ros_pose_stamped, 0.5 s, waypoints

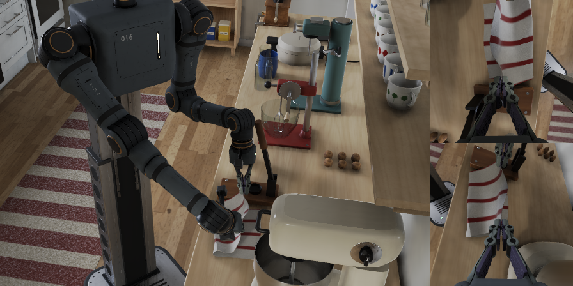R 533 69 1005, -29 61 -74, 65 69 31, 1. L 399 193 1005, 19 -4 -98, -68 -72 -11, 2. Camera 1395 -634 2078, -67 48 -57, 57 82 1
right_pose: {position: {x: 0.5332, y: 0.0695, z: 1.0049}, orientation: {x: -0.293, y: -0.885, z: -0.260, w: 0.252}}
right_gripper: {position: 0.0014}
left_pose: {position: {x: 0.3990, y: 0.1931, z: 1.0048}, orientation: {x: -0.923, y: 0.371, z: -0.098, w: 0.018}}
left_gripper: {position: 0.0017}

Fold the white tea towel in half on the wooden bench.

right_pose: {position: {x: 0.5389, y: 0.0744, z: 0.9959}, orientation: {x: -0.297, y: -0.886, z: -0.259, w: 0.245}}
right_gripper: {position: 0.0000}
left_pose: {position: {x: 0.4026, y: 0.1988, z: 0.9959}, orientation: {x: -0.923, y: 0.374, z: -0.087, w: 0.037}}
left_gripper: {position: 0.0000}
